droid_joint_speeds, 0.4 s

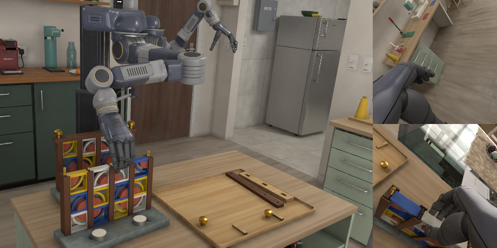R joints 39 85 98 101 -51 -88 -100, 162 -613 194, -5 5 -100, 72 -69 -7, 15, tips 17 34 125, 23 65 124, 4 64 122, -12 78 122, -26 87 109. L joints 70 82 -36 100 74 -110 16, 430 382 444, 0 0 -100, -100 0 0, 96, tips 15 12 123, 21 -106 124, 4 -106 125, -13 -107 122, -28 -104 102. Torso joints 616. Base. Camera 402 -1561 604, -6 96 -28, 99 9 7

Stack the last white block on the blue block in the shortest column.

[0.00, -0.01, 0.01, -0.01, 0.00, 0.00, 0.01, 0.86, -0.001, -0.034, 0.010, 0.002, 0.016, 0.004, -0.001, 0.015, 0.005, 0.000, 0.003, 0.000, -0.001, -0.003, 0.000, 0.00, 0.00, 0.00, 0.00, 0.00, 0.00, 0.00, 0.00, 0.000, 0.000, 0.000, 0.000, 0.000, 0.000, 0.000, 0.000, 0.000, 0.000, 0.000, 0.000, 0.000, 0.000, 0.000, 0.001, 0.000, 0.000, 0.000]
